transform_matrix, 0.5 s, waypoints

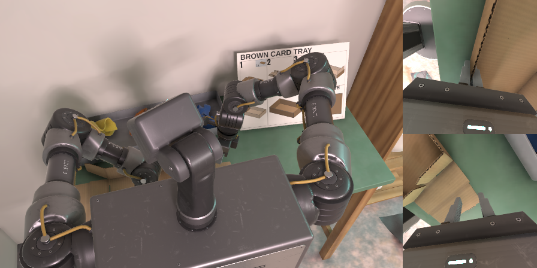R 501 -182 65, 1 15 -99, 87 -50 -7, 39. L 340 85 19, 9 -1 -100, 99 -8 9, 2. Base. Camera -244 54 1203, 59 -14 -79, -25 -97 -2
right matrix: 0.501 0.865 0.010 0.501 0.855 -0.497 0.149 -0.182 0.133 -0.066 -0.989 0.065; gripper: 0.039
left matrix: 0.080 0.993 0.087 0.340 0.997 -0.079 -0.007 0.085 0.000 0.088 -0.996 0.019; gripper: 0.002
base: 0.000 0.000 0.000

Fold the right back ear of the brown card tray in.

right matrix: 0.767 0.641 0.018 0.476 0.615 -0.743 0.262 -0.213 0.181 -0.190 -0.965 0.063; gripper: 0.017
left matrix: 0.079 0.993 0.086 0.338 0.997 -0.079 -0.007 0.086 0.000 0.086 -0.996 0.017; gripper: 0.000
